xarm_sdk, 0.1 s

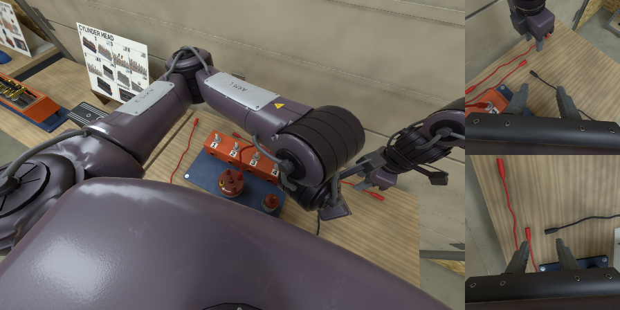R 439 -292 1013, -2 -5 -100, -98 17 1, 44. L 307 -159 1127, 36 -53 -77, -83 -56 0, 46. Base. Camera 116 22 1519, 44 18 -88, 38 -93 0
right.set_servo_cartesian([438.6, -291.7, 1012.9, 179.6, -2.9, -100.0])
right.set_gripper_position(336)
left.set_servo_cartesian([307.1, -158.5, 1127.2, -179.9, -39.7, -55.8])
left.set_gripper_position(352)
base.move(0.0, 0.0, 0.0)

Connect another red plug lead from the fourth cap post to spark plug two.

right.set_servo_cartesian([439.6, -294.7, 1010.0, 179.7, -4.0, -100.0])
left.set_servo_cartesian([307.2, -158.2, 1127.2, -180.0, -39.7, -55.8])
base.move(0.1, 0.1, 0.0)
